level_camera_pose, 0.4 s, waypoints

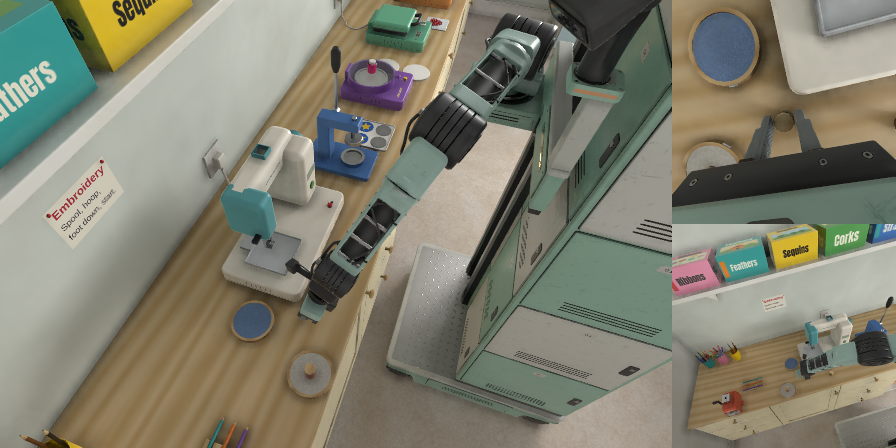R -73 932 443, -32 94 12, 34 0 94, 31. Camera 966, 0 80 60, 100 0 0
R482733361468594512534500594031

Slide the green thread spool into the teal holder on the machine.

R482733361468594512534500594026
